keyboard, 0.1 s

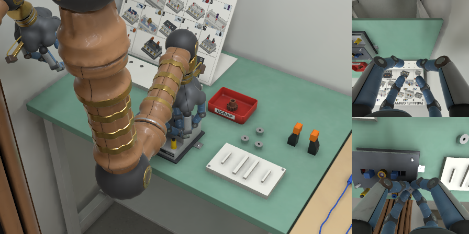R 18 1025 1118, 0 100 0, 25 0 -97, 14, tips 0 -16 176, 17 -2 176, 2 17 177, -16 1 176. L -333 881 1279, 26 88 39, -94 33 -12, 50, tips 0 35 179, 35 0 179, 0 -35 179, -34 0 179. Base. Camera 1102, 0 66 75, 100 0 0

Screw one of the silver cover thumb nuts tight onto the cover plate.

R> e6 x14 L> x1
